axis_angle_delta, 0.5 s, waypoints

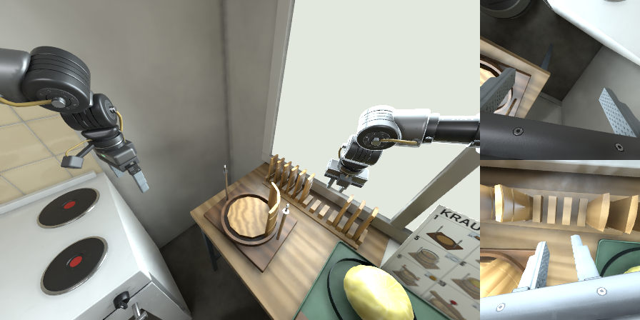R 575 -309 234, 24 -10 -97, -41 -91 -1, 30. L 442 363 342, 0 0 -100, 41 91 0, 110. Base. Camera 136 8 684, 78 7 -62, 9 -100 0

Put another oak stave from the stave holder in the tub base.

right position: -0.6 -7.6 -2.7; rotation: 0.00 0.00 -1.00 17.2
left position: 0.0 0.0 0.0
base: 0.0 0.0 0.0
